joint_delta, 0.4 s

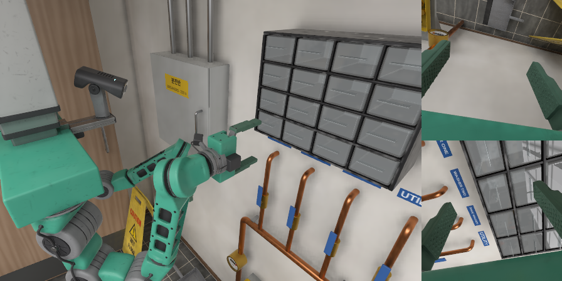R joints 48 7 69 92 79 -98 111, 442 -460 1442, 100 0 0, 0 0 100, 104. L joints -30 12 60 47 105 165 135, 475 -38 973, 0 0 -100, 0 100 0, 104. Torso joints 580. Camera -10 -825 1755, 56 68 -48, 77 -64 0

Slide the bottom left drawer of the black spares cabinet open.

R471487509498467511494460 L500500493506503496503500 T502
